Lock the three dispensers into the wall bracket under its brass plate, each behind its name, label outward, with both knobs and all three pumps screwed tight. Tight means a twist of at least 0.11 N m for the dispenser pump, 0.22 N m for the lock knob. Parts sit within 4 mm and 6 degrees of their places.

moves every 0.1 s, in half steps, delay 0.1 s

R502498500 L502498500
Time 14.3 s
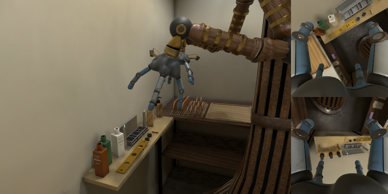C516 R552562560491596473412480458195t500390679i609500679m500609679r391500679e653512618 L509555450466592519518487597196t500610679i610500679m500390679r390500679e635512429

L502498500 B498503501
B492511504
B484522509
R503498488 B477533513
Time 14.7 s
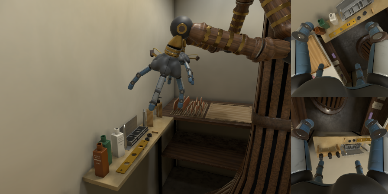C516 R552562558492596472412480457195t500390679i609500679m500609679r391500679e653512616 L510555447466592518518488598196t500610679i610500679m500390679r390500679e635512427

B472541516
B467547518
B465550520
B465550520
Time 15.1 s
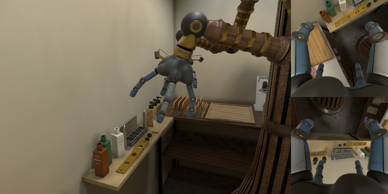C516 R551562523493596472415480452195t500390679i609500679m500609679r391500679e647512589 L515555411465592516512487598196t500610679i610500679m500390679r390500679e642511399

B467547519
B470541517
B476534514
B482525510
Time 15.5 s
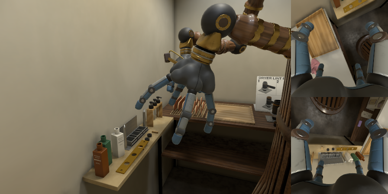C516 R551562496495596472417480447195t500390679i609500679m500609679r391500679e645512567 L522555382464592515507487599196t500610679i610500679m500390679r390500679e649512377

B490515506
hold
hold
hold
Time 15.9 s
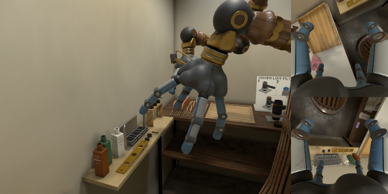C516 R551562491495596472418480446195t500390679i609500679m500609679r391500679e644511563 L523555377464592514506487599196t500610679i610500679m500390679r390500679e650512372

hold
hold
hold
hold
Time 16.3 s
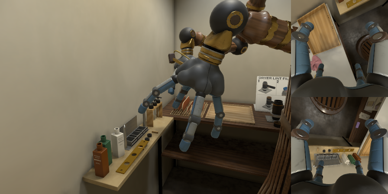C516 R551562492495596472418480446195t500390679i609500679m500609679r391500679e644512563 L523555377464592514506487599196t500610679i610500679m500390679r390500679e650512373

hold
hold
hold
E494499
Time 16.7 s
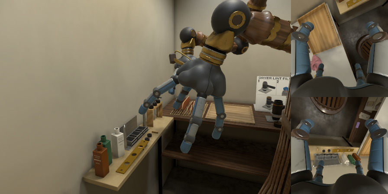C516 R551562492495596472418480446195t500390679i609500679m500609679r391500679e644512562 L523555377464592514506487599196t500610679i610500679m500390679r390500679e650512372

E473495
E442489
E411484
E394480
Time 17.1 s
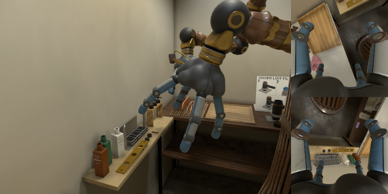C516 R551562492495596472418480446195t500390679i609500679m500609679r391500679e644512562 L523555377464592514506487599196t500610679i610500679m500390679r390500679e650512373

E397481
E420485
hold
hold
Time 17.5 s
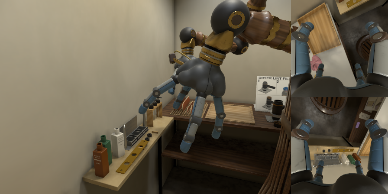C516 R551562492495596472418480446195t500390679i609500679m500609679r391500679e644512562 L523555377464592514506487599196t500610679i610500679m500390679r390500679e650512373

hold
hold
hold
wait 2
R501498513509494509500t500504500i496500500m500496500r504500500 L486498493487520515500t500495500i495500500m500505500r505500500
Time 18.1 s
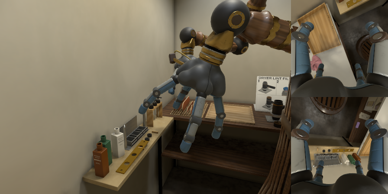C516 R551562492495596472418480446195t500390679i609500679m500609679r391500679e644512562 L523555377464592514506487599196t500610679i610500679m500390679r390500679e650512373

R500496529514490518500t500510500i490500500m500490500r510500500 L468498488474540529500t500490500i490500500m500510500r510500500
R499494538519488522500t500511500i488500500m500489500r511500500 L459498488466548537500t500488500i488500500m500512500r512500500
R500492539521486523500t500510500i489500500m500489500r511500500 L456498489462550541500t500491500i489500500m500511500r511500500e531466451
R498490540522482525500t500507500i489500500m500489500r511500500 L451500493456552544500t500494500i489500500m500511500r511500500e526464446
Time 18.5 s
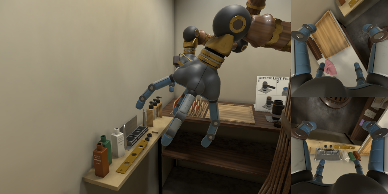C516 R550562498484597482425476438178t500401679i598500679m500599679r401500679e646506571 L515555375449585509534511593177t500598679i598500679m500402679r402500679e655506364

R497488541523482527500t500505500i489500500m500489500r511500500 L446504496452554545500t500495500i489500500m500511500r511500500e517468446
R495484542524480529500t500505500i489500500m500489500r511500500 L441508500447552548500t500494500i489500500m500511500r511500500e508474450
R495478542522478530500t500506500i489500500m500489500r511500500 L439512506443552550500t500493500i489500500m500511500r511500500
R496470544523478531500t500508500i489500500m500489500r511500500 L438516513440550551500t500492500i489500500m500511500r511500500
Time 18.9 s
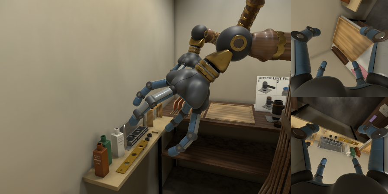C516 R548559508466594495441475423157t500409679i585500679m500585679r415500679e650498583 L501555374426567505555556561157t500591679i585500679m500415679r415500679e655501353

R494466546524478533500t500508500i489500500m500489500r511500500 L437518515434548554500t500492500i488500500m500511500r512500500
R493460547523476536500t500509500i489500500m500489500r511500500e539448548 L432516520430544553500t500492500i488500500m500512500r512500500
R490456546521474537500t500509500i489500500m500489500r511500500e545446546 L428516521428540554500t500491500i488500500m500512500r512500500
R486452548521474537500t500509500i488500500m500488500r512500500e546442545 L427514522427534557500t500491500i488500500m500512500r512500500
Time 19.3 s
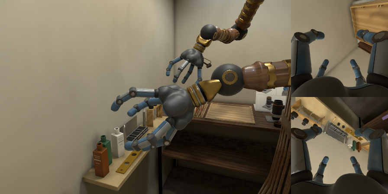C516 R545550519443582503463477410133t500419679i572500679m500572679r428500679e658486594 L485558378408537509538592504133t500581679i571500679m500428679r429500679e647507355

R484450551521474537500t500509500i488500500m500488500r512500500e548440540 L424510521425530558500t500491500i488500500m500512500r512500500
R480448553521474537500t500509500i488500500m500488500r512500500 L420500516427526557500t500491500i488500500m500512500r512500500
R479450556521474537500t500511500i487500500m500487500r512500500 L421486509431524555500t500489500i488500500m500512500r512500500
R481452555520474535500t500512500i487500500m500487500r513500500 L431466498436524548500t500488500i488500500m500512500r512500500
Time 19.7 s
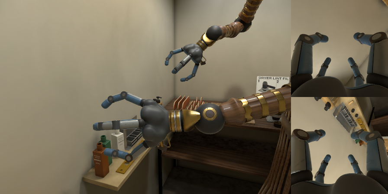C516 R540539530423563501487486402108t500431679i558500679m500558679r442500679e668473602 L467558382402503519492585448107t500569679i557500679m500442679r443500679e630520375

R483452556521472532500t500512500i487500500m500487500r513500500 L443450490442524541500t500488500i487500500m500513500r513500500
R490454557523470527500t500513500i487500500m500487500r513500500 L457438487444526536500t500487500i487500500m500513500r513500500
R498460558526468523500t500513500i487500500m500487500r513500500 L469430485444526532500t500487500i487500500m500513500r513500500
R504468557526470519500t500513499i487500499m500487499r513500499 L479432487448524526500t500487500i487500500m500513500r513500500
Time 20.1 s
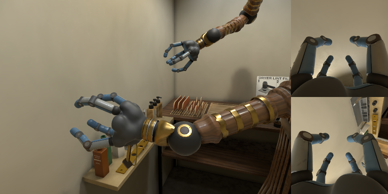C516 R536529541412548494508501400081t500444679i544500679m500545679r455500679e676463606 L456548382409487538461551424081t500555679i544500679m500456679r456500679e616523376

R509476553526470515500t500513499i493500499m500493499r507500499 L484436494454522525500t500487500i494500500m500506500r506500500e437508530
R511482543522474510500t500513500i495500500m500494500r506500500 L489448496463518521500t500487499i495500499m500506499r505500499e431512557
R510488533516482506500t500511500m500497500r503500500 L494466496474512516500t500496499i497500499r503500499e437510561
R508490523512486503500t500504498i490500496m500490496r510500496 L497474499482510513500t500494497i487500495m500513495r513500495e432506572
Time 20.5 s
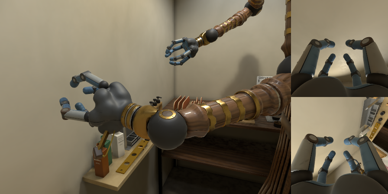C516 R538523553410540481530523407050t500463679i533500679m500533679r467500679e685450609 L452534381420488559440511421050t500537679i533500679m500467679r467500679e600525385

R508490518512486503500t500501500i499500500m500499500r501500500 L498476501483510512500t500498500i499500500m500501500r501500500
R507490516511488504500t500503499i495500498m500495498r505500498 L499478498483510510500t500497501
R508490518511488504500t500511497i488500495m500488495r512500495 L497476499483510510500
R512490521514484502500t500500501i503500501m500503501r497500501 L497468499482512514500t500499500i499500500m500501500r501500500
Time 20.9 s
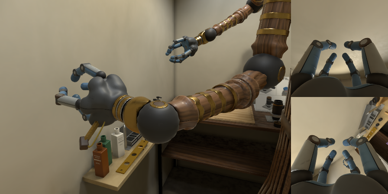C516 R539521557412540476538532413040t500468678i528500677m500527677r472500677e688446609 L452529382425490566434495425044t500534679i530500678m500470678r470500678e583524400

R514488527519480503500t500500501i501500500m500501500r500500501 L498460501477516521500t500491496i486500494m500514494r514500494
R516484530521478502500t500496502i509500504m500510504r491500504 L498458501473518523500t500498500i501500500m500499500r499500500
R517484534522474501500i505500502m500505502 L497454503470522527500e416476507
R519478542527468501500 L499442507465526533500e410470499
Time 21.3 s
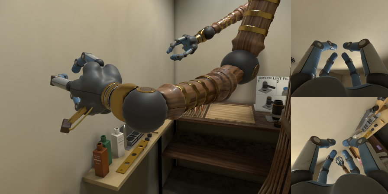C516 R542519564415543468550544426040t500469678i528500678m500529678r472500678e691438610 L451521383436492576428471436035t500529677i525500676m500475676r475500676e567520403

R519472546531464501500 L501432513459530540500e421470485
R519466546535464500500 L507426516453530543500i501500501e446478467
R516462541534468498500 L513430518451528542500e466486463
R512458532530476499500 L517440519452526539500e474488472
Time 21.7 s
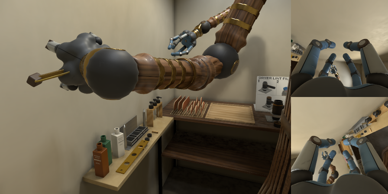C516 R546513574425552459566559454042t500469678i531500679m500531679r469500679e690425612 L452507387455503589432434468043t500531679i531500679m500469678r469500678e556516398

R509458525528480498500 L517448519450522536500e487494471
R505460522526482499500 L517454519452518535500e502500460
R503460521526486499500 L518462516454518534500e508502455
R504460518525488497500 L518466516453518532500e507498453
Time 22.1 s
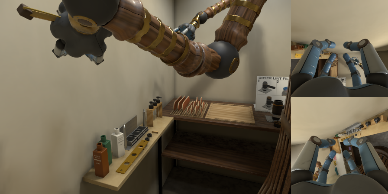C516 R548505580432561460572566478042t500469678i531500679m500531679r469500679e687409614 L456497392465527590452413507043t500531679i531500679m500469678r469500678e555516390

R503460516523488498500 L515470515457518526500e505496452
R501462513523490498500 L515474513462516517500e502494451
R503464512523490498500 L515476513465512514500e501492449
R501462513523490498500 L515476513467510508500e500490447
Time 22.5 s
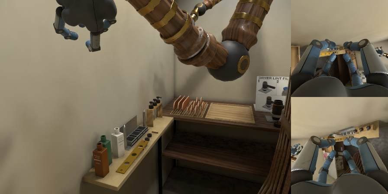C516 R548497585436569467574567497042t500469678i531500679m500531679r469500679e682391614 L460492395469550581470414542043t500531679i531500679m500469678r469500678e557515379

R501462513523490498500 L515476515471506500500e493486442
R501462513523490498500 L515476515473500493500e491480436
R501460513523490498500 L515478515470498492500e488472429
R501456513524490496500 L518476516468500492500e482462420
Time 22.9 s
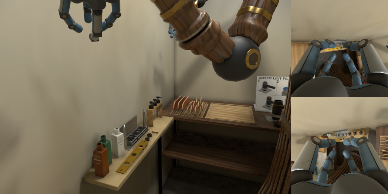C516 R548489588439575475574565514042t500469678i531500679m500531679r469500679e676374610 L462487398472568567471427562043t500531679i531500679m500469678r469500678e555511365

R502464510520492495500e473438479 L516482512474500492500e481462429
R502482504e488476492 L509492505487500495500e487476462
R502496499503500501500e494498501
Re495502502
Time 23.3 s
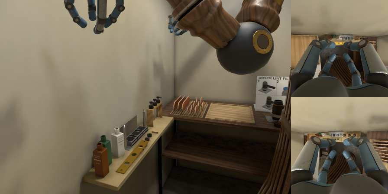C516 R548484590442579480575561525042t500469678i531500679m500531679r469500679e673366607 L465485400474579555467439572043t500531679i531500679m500469678r469500678e553506355

hold
hold
hold
L503498497
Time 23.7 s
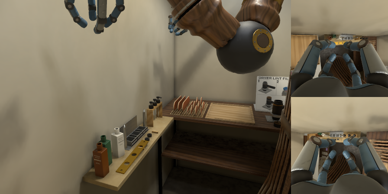C516 R548484591441579481575562525042t500469678i531500679m500531679r469500679e674366607 L465485401475579556468439572043t500531679i531500679m500469678r469500678e553506356

R505496496 L504498494
R505496496 L504498494
hold
hold
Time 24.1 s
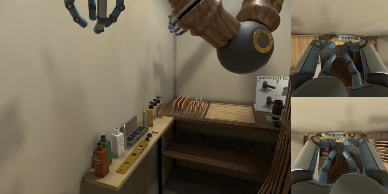C516 R549484590441579481575562525042t500469678i531500679m500531679r469500679e674365607 L465485400475579556468439572043t500531679i531500679m500469678r469500678e554506355

hold
hold
R503498497e508520507
Re518536512
Re521542513
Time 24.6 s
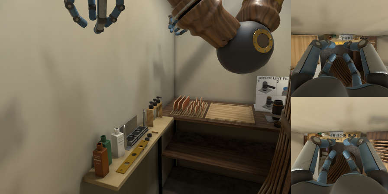C516 R549484590441579481575562524042t500469678i531500679m500531679r469500679e676369608 L465485400475579556468439572043t500531679i531500679m500469678r469500678e553506355

Re519546513
Re522550514
Re524556514
Re523560512
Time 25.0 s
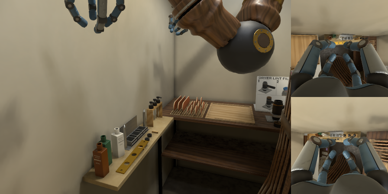C516 R549483590441579481575562525042t500469678i531500679m500531679r469500679e681376610 L465485400475579556468439572043t500531679i531500679m500469678r469500678e554506355

Re525562511
Re522562510
Re519568509
Re517574508
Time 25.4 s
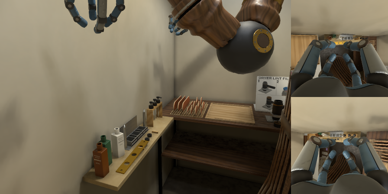C516 R549484590441579481575562525042t500469678i531500679m500531679r469500679e687389611 L465485400475579556468439572043t500531679i531500679m500469678r469500678e553506355

Re516574506
Re512576503
Re512576501
Re506578499 Le499500498
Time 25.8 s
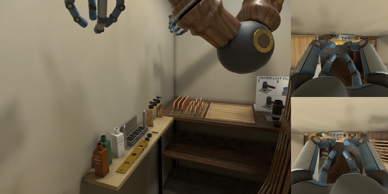C516 R549484590441579481575562525042t500469678i531500679m500531679r469500679e693409612 L465485400475579556468439572043t500531679i531500679m500469678r469500678e553506355

R501498497e505580498
Re500580496
Re495580494
Re494578492
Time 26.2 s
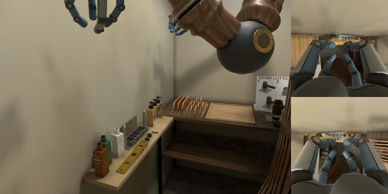C516 R549484590441579481575562524042t500469678i531500679m500531679r469500679e695427611 L465485400475579556468439572043t500531679i531500679m500469678r469500678e553506355

Re492562493
hold
hold
hold
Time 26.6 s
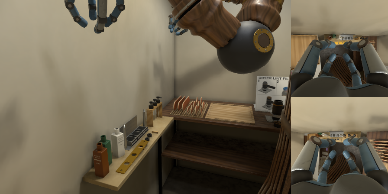C516 R549484590441579481575562524042t500469678i531500679m500531679r469500679e694435609 L465485400475579556468439572043t500531679i531500679m500469678r469500678e553506355

hold
Le503492481
Le508486464
Le511482456
Le510480454
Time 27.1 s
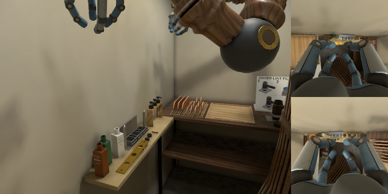C516 R549484590441579481575562525042t500469678i531500679m500531679r469500679e694435609 L465485400475579556467439572043t500531679i531500679m500469678r469500678e555504351

Le510478454
Le511474451
Le511472451
Le510470449
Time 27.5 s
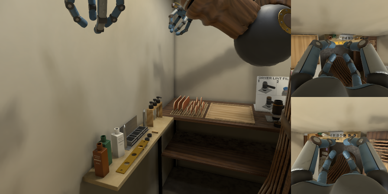C516 R549484590441579481575562525042t500469678i531500679m500531679r469500679e694435609 L465485400475579555467439572043t500531679i531500679m500469678r469500678e558498338

Le510468449
Le510464449
Le510460449
Le510456449
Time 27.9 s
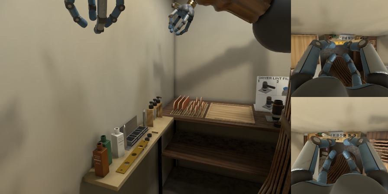C516 R549484590441579481575562525042t500469678i531500679m500531679r469500679e694435609 L465485400475579555467439572043t500531679i531500679m500469678r469500678e560490327

Le508454450
Le508452450
Le507448451
Le504444454
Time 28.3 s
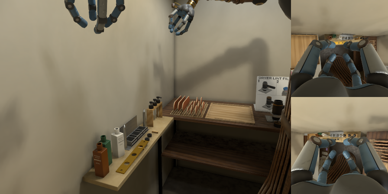C516 R549484590441579481575562525042t500469678i531500679m500531679r469500679e694435609 L465485400475579555467439572043t500531679i531500679m500469678r469500678e563479316

Le506440454
Le504438456
Le503436459
Le502434462
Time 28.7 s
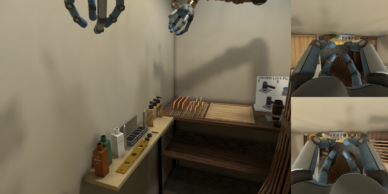C516 R549484590441579481575562525042t500469678i531500679m500531679r469500679e694435610 L465485400475579555467439572043t500531679i531500679m500469678r469500678e564465306

Le500432467
Le499430470
Le498430472
Le497430475
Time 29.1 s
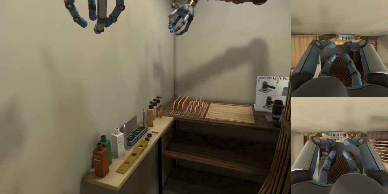C516 R549484590441579481575562525042t500469678i531500679m500531679r469500679e694435609 L465485400475579556467439572043t500531679i531500679m500469678r469500678e564450299

hold
hold
hold
hold
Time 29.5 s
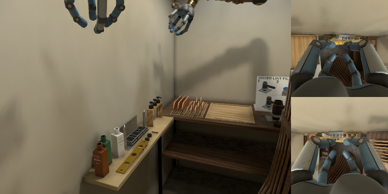C516 R549484590441579481575562525042t500469678i531500679m500531679r469500679e694435610 L465485400475579556468439572043t500531679i531500679m500469678r469500678e564445297

R502502499 L504500500
R502508499e494514501 L504506500e496504500
R504514498e496522502 L502516499e496512500
R504522500e496526502 L502524499e496524502
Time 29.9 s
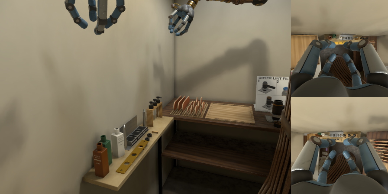C516 R548485590441579481575562525042t500469678i531500679m500531679r469500679e694436609 L465486400475579556468439572043t500531679i531500679m500469678r469500678e564445297

R503530501e496530502 L502530499e496532502
R502538499e495538502 L504536498e496538502
R504544498e496544502 L504542498e498544501
R504548498e496548500 L503548501e499548503
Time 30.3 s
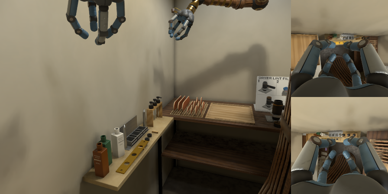C516 R549494590441579481575562525042t500469678i531500679m500531679r469500679e694445609 L465495400475579556468439572043t500531679i531500679m500469678r469500678e564454297

R504546498e496544500 L503546501e497544503
R502540499e496540502 L504540498e496538502
R503536501e495538502 L504538498e497538499
R504540500e496542502 L502540499e496542502
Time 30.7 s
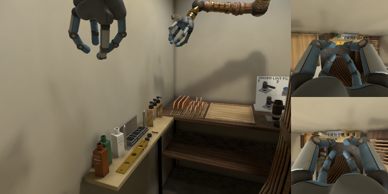C516 R549504590441579481575562525042t500469678i531500679m500531679r469500679e694455609 L465505400475579556468439572043t500531679i531500679m500469678r469500678e565464297

R504540498e496542502 L502538499e496540502
R502538499e495540502 L502538499e496540502
R502536499e495538502 L502538499e496538502
R502536499e496538502 L504536498e496538502
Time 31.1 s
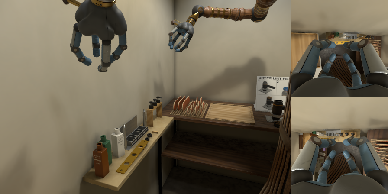C516 R549513590441579481575562525042t500469678i531500679m500531679r469500679e694464609 L465514400475579556468439572043t500531679i531500679m500469678r469500678e565473297

R504536498e496538502 L504534498e496538502
R504536500e496538502 L502536499e496538502
R503536501e496538502 L503536501e496536502
R502536499e495538502 L504536500e496536502
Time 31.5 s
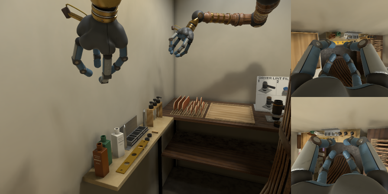C516 R549521590441579481575562525042t500469678i531500679m500531679r469500679e694472609 L465523400475579556468439572043t500531679i531500679m500469678r469500678e565481297

R502538499e495538502 L504536498e496538502
R504536498e496538502 L502536499e496538502
R504536498e496538502 L502536499e496538502
R502536499e496538502 L502536499e496538502
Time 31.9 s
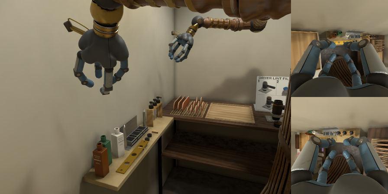C516 R549530590441579481575562525042t500469678i531500679m500531679r469500679e694481609 L465531400475579556468439572043t500531679i531500679m500469678r469500678e565489297

R502536499e495536502 L502536499e496536502
R502534499e496536502 L502536499e496536502
R503534501e496536502 L504536498e498536501
R503534501e496536502 L504534498e498536501
